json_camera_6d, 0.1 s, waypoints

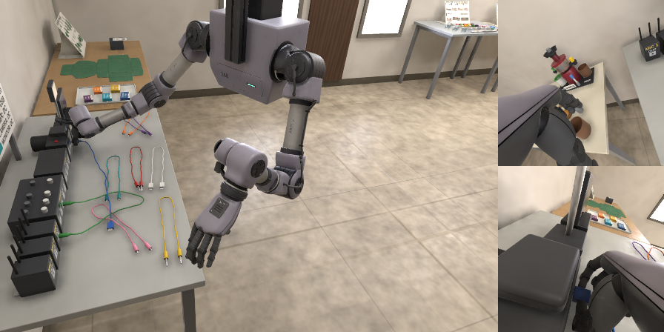R -800 -107 1585, -36 82 45, -18 -53 83, 6, tips 13 32 107, 22 61 109, 5 45 62, -12 43 55, -28 40 51. L -95 187 834, -6 82 57, 66 -40 64, 96, tips 15 12 123, 26 -106 124, 5 -106 125, -16 -106 122, -40 -102 103. Base. Camera 897, 6 -82 -57
{"right": {"position": [-0.800, -0.107, 1.585], "rotation": [-0.914, -0.216, -0.343, -0.184, -0.533, 0.826], "gripper": 0.006, "thumb": [0.013, 0.032, 0.107], "index": [0.022, 0.061, 0.109], "middle": [0.005, 0.045, 0.062], "ring": [-0.012, 0.043, 0.055], "little": [-0.028, 0.040, 0.051]}, "left": {"position": [-0.095, 0.187, 0.834], "rotation": [-0.752, -0.415, 0.513, 0.657, -0.398, 0.640], "gripper": 0.096, "thumb": [0.015, 0.012, 0.123], "index": [0.026, -0.106, 0.124], "middle": [0.005, -0.106, 0.125], "ring": [-0.016, -0.106, 0.122], "little": [-0.040, -0.102, 0.103]}, "base": [0.000, 0.000, 0.000]}

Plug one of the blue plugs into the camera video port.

{"right": {"position": [-0.808, -0.107, 1.580], "rotation": [-0.912, -0.218, -0.348, -0.188, -0.532, 0.825], "gripper": 0.000, "thumb": [0.019, 0.049, 0.099], "index": [0.021, 0.044, 0.099], "middle": [0.005, 0.045, 0.062], "ring": [-0.012, 0.044, 0.055], "little": [-0.028, 0.040, 0.051]}, "left": {"position": [-0.096, 0.187, 0.833], "rotation": [-0.752, -0.415, 0.512, 0.656, -0.397, 0.641], "gripper": 0.096, "thumb": [0.015, 0.012, 0.123], "index": [0.026, -0.105, 0.124], "middle": [0.005, -0.106, 0.125], "ring": [-0.016, -0.106, 0.122], "little": [-0.040, -0.102, 0.103]}, "base": [0.000, 0.000, 0.000]}
